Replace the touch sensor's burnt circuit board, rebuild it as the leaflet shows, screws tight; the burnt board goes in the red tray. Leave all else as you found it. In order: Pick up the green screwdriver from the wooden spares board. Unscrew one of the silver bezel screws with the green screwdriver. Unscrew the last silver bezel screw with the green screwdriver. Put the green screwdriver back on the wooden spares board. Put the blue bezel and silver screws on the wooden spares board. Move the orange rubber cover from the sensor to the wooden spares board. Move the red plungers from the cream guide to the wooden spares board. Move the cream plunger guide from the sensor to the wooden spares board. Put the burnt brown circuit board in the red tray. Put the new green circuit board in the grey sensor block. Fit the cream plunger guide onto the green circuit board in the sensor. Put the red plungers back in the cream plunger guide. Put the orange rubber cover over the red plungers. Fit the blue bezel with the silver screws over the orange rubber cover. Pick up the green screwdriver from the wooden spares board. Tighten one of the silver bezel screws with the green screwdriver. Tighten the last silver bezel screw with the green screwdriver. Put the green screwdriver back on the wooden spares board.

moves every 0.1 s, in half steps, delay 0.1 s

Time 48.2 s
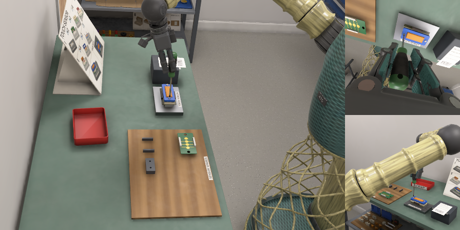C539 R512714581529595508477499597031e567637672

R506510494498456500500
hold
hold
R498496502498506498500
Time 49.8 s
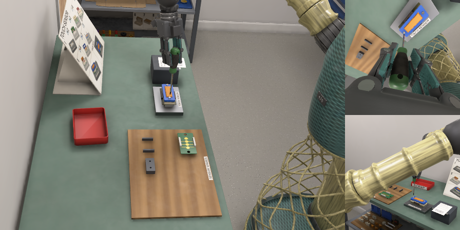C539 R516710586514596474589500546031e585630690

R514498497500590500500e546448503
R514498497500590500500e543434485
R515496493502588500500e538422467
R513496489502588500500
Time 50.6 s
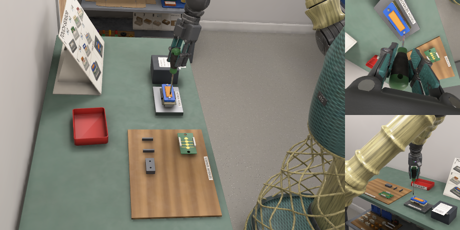C539 R521710584476596483558499418031e605592669

R505496486502580500500e528418356
R501498486502580500500
R499498490500580500500
R497498488500584500500
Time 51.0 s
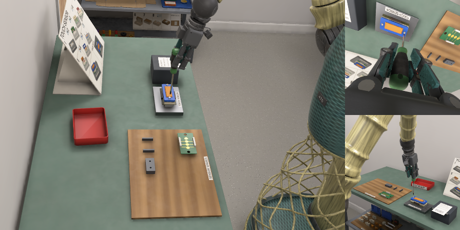C539 R521710582471596500500500400031e611577637

R497498488500590500500e510474352
R493498485502598500500e502490358
R489498489500608500500
R487500491500614500500
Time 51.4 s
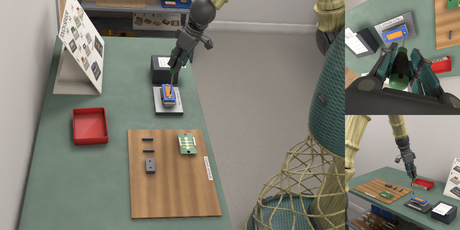C539 R520710579478596519434500425030e612574605

R484498495500614498500e478528386
R486498499500614500500e470534410
R484500505500614500500e465536427
R485500507500616500500e462538441
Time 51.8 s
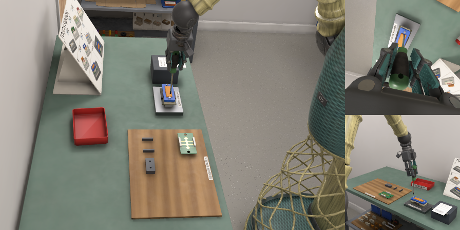C539 R517710578501596529400500503030e607581584

R487500507500616500500e461538457
R489500507502604500500e468532472
R493500510500584500500
R497500508500556500500
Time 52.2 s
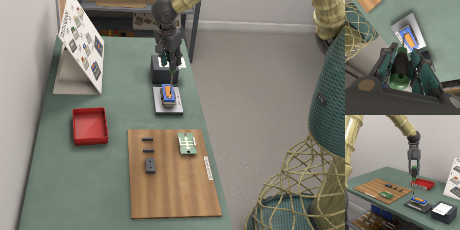C539 R514710580522596519435500576030e600587577

R500498504500524500500
hold
hold
R500500502500500500500
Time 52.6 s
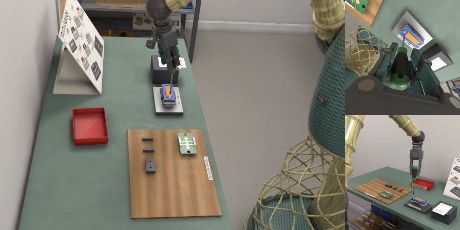C539 R514710580525596515449500586030e600588577

hold
hold
hold
hold
R500512500
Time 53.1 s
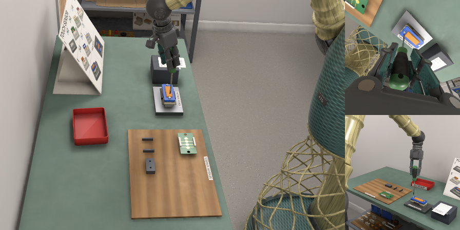C539 R514710581525596515449500586030e599588577

R500522500
R500524500
R500520498500496500500
R502512496500472500500
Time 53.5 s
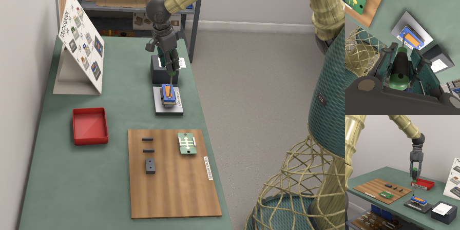C539 R514714581525596515449500586030e598589576

R505508492502442500500e510492505
R507510488502414500500e519482513
R511510491500396500500e526472526
R516510495498388500500e531464542
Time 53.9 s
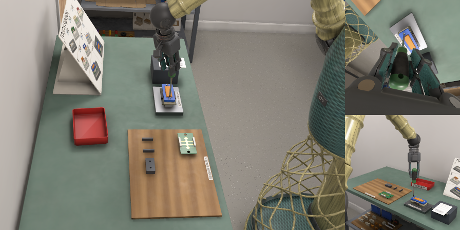C539 R515714578515595527414499551030e602585578

R516510499496386498500e532464560
R516510501498384496500e527466576
R516510505498384496500e519468596
R517510509498386496500e512474613
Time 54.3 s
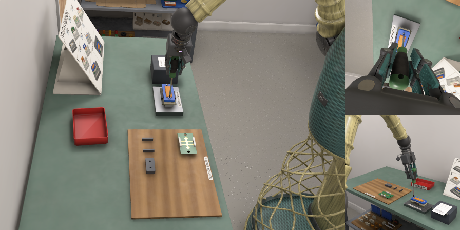C539 R518714578488595529406499466030e610577592

R517510513498388496500e503484633
R513510513500392494500e492496648
R509510515500398494500e481512663
R507510517500406494500e474528667
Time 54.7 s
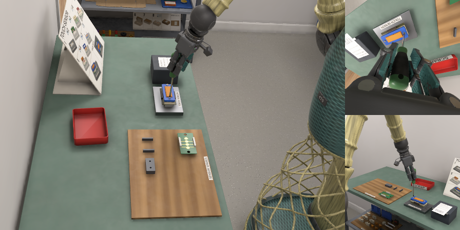C539 R521714580472595514453499412030e611574612

R505510514502416494500e470544666
R501510514502420494500e467560664
R499512514502422494500e465574662
R497512516502422494500e463588656
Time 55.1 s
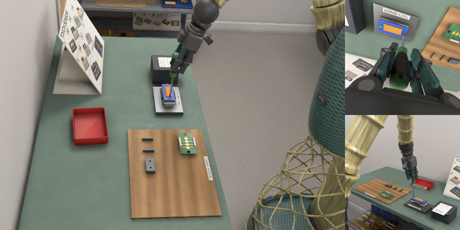C539 R521714583470595492524500403030e606585655

R497512516502422496500e464598644
R493512514502420496500e463608628
R493512512504418498500e463610606
R489512509504416498500
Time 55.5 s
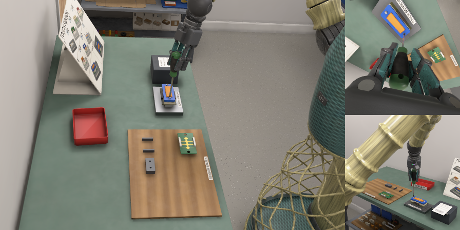C539 R520714585478595479569500428030e601601678

R485512509502414498500
R486512505502412500500
R488512501502416502500e459570519
R488512499502424502500
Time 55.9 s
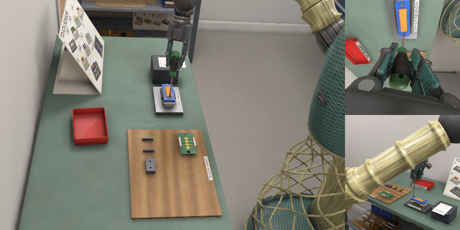C539 R518714587496595470599499484030e593621692

R492512497502444502500
R496512498502474502500
hold
hold
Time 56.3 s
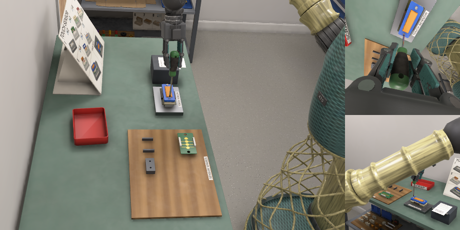C539 R516714587507595471597500525030e588629693

hold
R498496498502506500500
R500484500502516500500
R504480506500536500500
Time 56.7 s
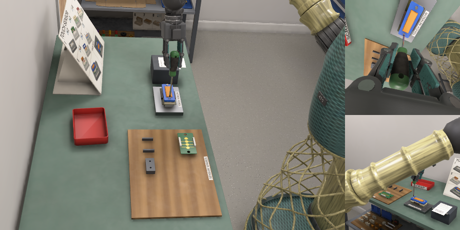C539 R516714587507596471597500523030e588629693

R509486513500558502500e537468511
R513492511502574502500e544454505
R511494509502584500500
R511494509500590500500
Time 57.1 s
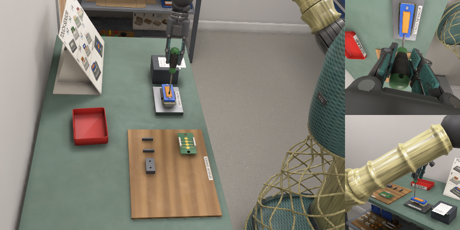C539 R518711589495596471599500483030e595621694

R511494509500590500500
R508492507500590498500e537402422
R504494504502590498500e531398398
R504496502502590500500
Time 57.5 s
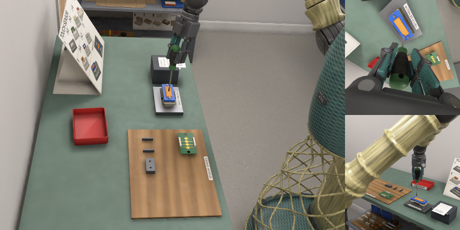C539 R519710591478595480565499424030e604602683

R504494502502590500500e528404360
R502494504500590500500
R498496506500590500500
R490498505502596498500e509452346
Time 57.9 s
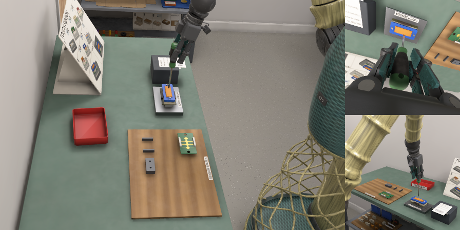C539 R520709592471596499503499400030e611581654

R488498505502600498500e498472352
R490498505502606500500e492486361
R487498513500610500500
R485500517500610500500
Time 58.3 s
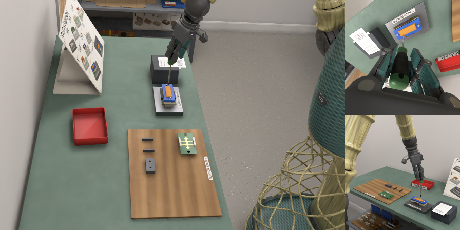C539 R517709594481596522425500434030e611575615

R483502519500610500500e466522405
R481502521502612500500e461528425
R482500525502612500500e456532443
R484502525500612500500e457534455
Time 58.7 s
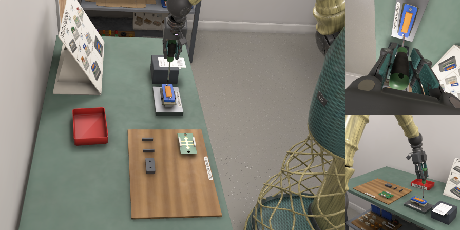C539 R514709598501596529400500503030e605578601

R487504519500610500500e458534465
R491504515500596500500e466528476
R495502512500576500500e475520484
R498500506500544500500e486512493
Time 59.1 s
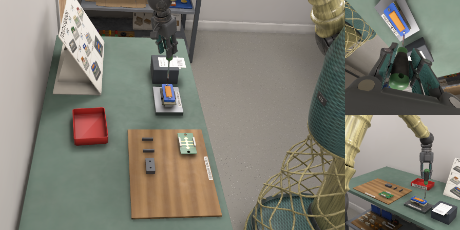C539 R511710602523596518439500579030e595586593

R500498500502516500500
hold
hold
R500500500
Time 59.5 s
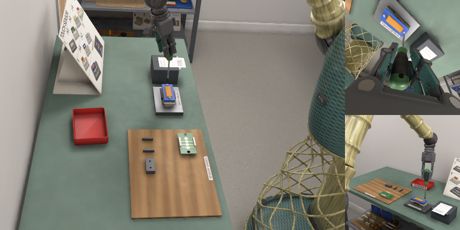C539 R510710602525596515450500587030e595587592

hold
R500504500
R502516498
R502526498
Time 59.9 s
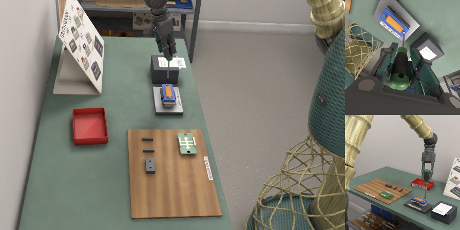C539 R510711603525596515450500586030e594587592

R500526500
R500520500
hold
hold
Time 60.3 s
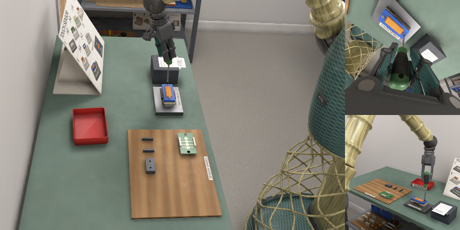C539 R511715602525596515450500586030e593589591

R500512502
hold
R500512500500490500500
R506510496500462502500e507492511
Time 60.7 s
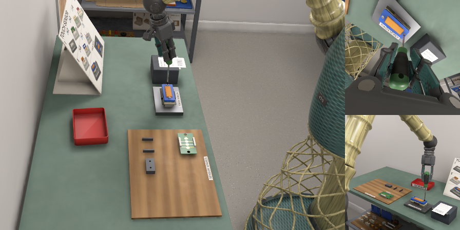C539 R510715603526595515449500586030e592589591

R509510493500430502500e519482517
R510510495498404500500e526476524
R514510495498390500500e532470536
R514510495498384498500e536466553
